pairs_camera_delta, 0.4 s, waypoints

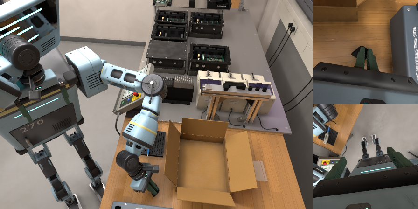R -341 13 725, 0 69 73, -79 45 -43, 110. L -10 366 984, 49 72 49, -37 68 -63, 8. Camera 1851, 0 -69 -73

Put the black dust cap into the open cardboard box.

R: position x=+0 y=+0 z=+0 | L: position x=+0 y=-9 z=-10 rotation rx=-0.1 ry=+0.0 rz=+0.1 grip=-7
